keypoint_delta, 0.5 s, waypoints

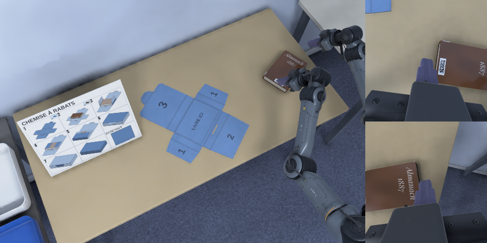R 595 1395 1054, -48 79 38, 63 0 78, 0. L 432 1395 850, -48 79 39, 63 0 78, 0. Base. Camera 1520, 0 90 43, 100 0 0

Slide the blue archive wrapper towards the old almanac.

R500500500 L500500500499501500499501500 B500500518
